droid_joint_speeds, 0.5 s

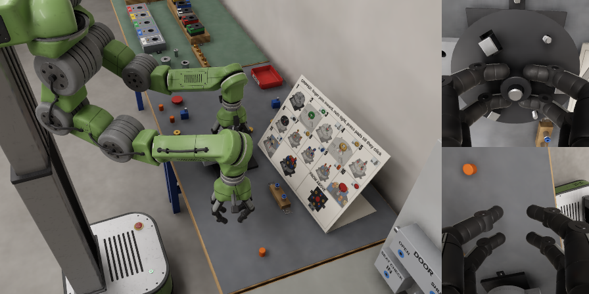R joints 41 -23 84 48 127 139 -78, 386 -459 124, 0 0 -100, -96 27 0, 26, tips 18 -21 147, 18 21 147, -18 21 147, -18 -21 147. L joints -39 33 18 54 132 132 -9, 506 -152 88, 0 0 -100, 100 0 0, 13, tips 18 15 130, 18 -14 131, -18 -11 130, -18 11 130. Torso joints 791. Base. Camera 135 -1057 1012, 25 67 -70, 94 -35 -1

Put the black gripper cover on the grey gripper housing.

[0.00, 0.00, 0.00, 0.00, 0.00, 0.00, 0.00, 0.79, 0.000, 0.000, 0.000, 0.000, 0.000, 0.000, 0.000, 0.000, 0.000, 0.000, 0.000, 0.000, 0.00, 0.01, -0.03, -0.01, 0.04, -0.06, 0.04, 1.00, 0.000, -0.003, 0.000, 0.000, 0.000, 0.005, 0.000, 0.009, -0.007, 0.000, -0.005, -0.001, 0.000, 0.000, 0.000, 0.000]
